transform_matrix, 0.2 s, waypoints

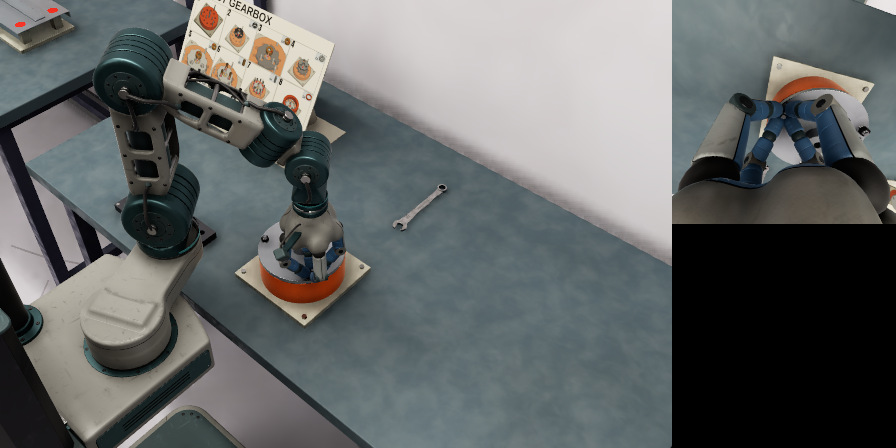R 370 -133 954, 1 -1 -100, 51 86 0, 8, tips 0 -15 156, 15 0 157, 0 12 157, -13 0 157. Base. Camera -243 -740 1966, 52 46 -72, 67 -74 0
matrix: -0.859 0.512 0.006 0.370 0.512 0.859 -0.005 -0.133 -0.008 -0.002 -1.000 0.954; gripper: 0.008; thumb: 0.000 -0.015 0.156; index: 0.015 0.000 0.157; middle: 0.000 0.012 0.157; ring: -0.013 0.000 0.157
base: 0.000 0.000 0.000

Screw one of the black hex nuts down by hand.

matrix: -0.465 0.885 -0.001 0.368 0.885 0.465 0.001 -0.134 0.001 -0.001 -1.000 0.952; gripper: 0.000; thumb: 0.000 -0.011 0.154; index: 0.005 0.000 0.151; middle: 0.000 0.001 0.151; ring: -0.001 0.000 0.151
